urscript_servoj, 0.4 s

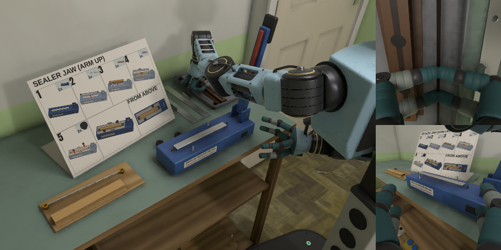R joints -29 11 -66 118 -67 -8 135, 206 195 93, 56 83 -2, 83 -56 1, 112, tips 19 -66 131, 19 66 131, -19 66 131, -19 -66 131. L joints 68 16 -57 39 -123 89 120, 624 224 12, 0 0 -100, -23 97 0, 0, tips 19 5 108, 19 -6 108, -19 -6 108, -19 5 108. Torso joints 653. Base. Camera -430 750 757, 71 -33 -62, -39 -92 4
servoj([-0.5033, 0.1914, -1.1450, 2.0531, -1.1775, -0.1451, 2.3571]) # right
rq_move(0) # right
set_thumb([0.019, -0.066, 0.131]) # right
set_index([0.019, 0.066, 0.131]) # right
set_middle([-0.019, 0.066, 0.131]) # right
set_ring([-0.019, -0.066, 0.131]) # right
servoj([1.1898, 0.2791, -1.0001, 0.6751, -2.1496, 1.5538, 2.1014]) # left
rq_move(255) # left
set_thumb([0.019, 0.005, 0.108]) # left
set_index([0.019, -0.006, 0.108]) # left
set_middle([-0.019, -0.006, 0.108]) # left
set_ring([-0.019, 0.005, 0.108]) # left
set_torso([0.653])
set_base([0.000, 0.000, 0.0000])

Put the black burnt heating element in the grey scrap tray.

servoj([1.1868, 0.2756, -1.0015, 0.6700, -2.1505, 1.5476, 2.1009]) # left
rq_move(254) # left
set_thumb([0.019, -0.003, 0.100]) # left
set_index([0.019, 0.007, 0.096]) # left
set_middle([-0.019, 0.008, 0.096]) # left
set_ring([-0.019, -0.008, 0.096]) # left
set_base([0.000, 0.000, 0.0002])
